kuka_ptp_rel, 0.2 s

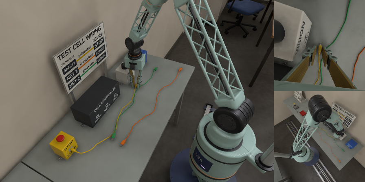R joints 77 34 119 0 27 63, 178 -639 28, 0 0 -100, -64 77 0, 25. Torso joints 5. Base. Camera 704 252 977, -37 -61 -70, -85 53 -2

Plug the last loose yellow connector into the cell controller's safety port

GRIP(0.0)
